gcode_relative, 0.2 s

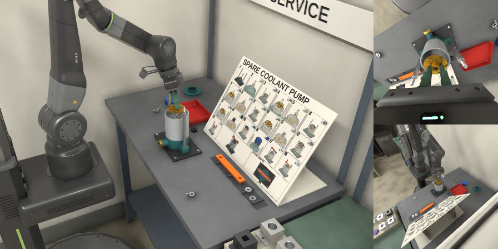R 464 4 185, 20 -7 -98, 34 94 0, 20. Base. Camera -43 -1059 873, 38 74 -55, 89 -46 0

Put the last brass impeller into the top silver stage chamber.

G91 G1 X0.6 Y0.2 Z-9.6 A0.0 B0.0 C0.0 S0.2
